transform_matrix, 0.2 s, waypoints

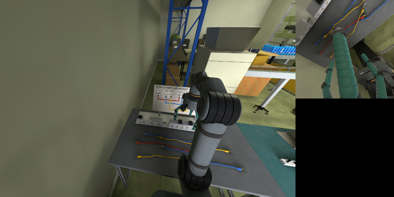R 511 8 351, 0 0 -100, 0 -100 0, 128. Base. Camera 26 185 856, 80 14 -58, 17 -99 0
matrix: 1.000 0.000 0.000 0.511 0.000 -1.000 -0.001 0.008 0.000 0.001 -1.000 0.351; gripper: 0.128
base: 0.000 0.000 0.000

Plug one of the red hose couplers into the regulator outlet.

matrix: 1.000 0.000 0.000 0.511 0.000 -1.000 0.000 0.007 0.000 0.000 -1.000 0.351
base: 0.000 0.051 0.000
